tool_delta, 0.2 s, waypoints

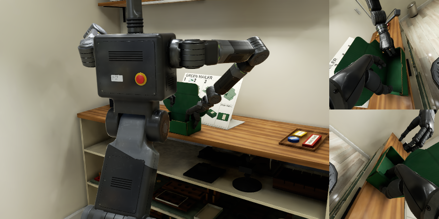R 133 505 1589, -3 99 13, -79 -10 60, 4, tips 16 38 123, 23 58 124, 6 57 124, -10 43 56, -22 42 51. L -12 405 1678, 12 99 1, -97 11 23, 62, tips 15 -8 125, 24 -86 126, 6 -86 125, -10 -41 66, -21 -39 60. Base. Camera 1367, -1 25 97, 100 3 0

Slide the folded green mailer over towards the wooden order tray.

R500498500500500500496t501517493i499493497m499491495r500500500l500500500 L500498500500500500501t500500500i500501500m500500500l500500499 B491445501
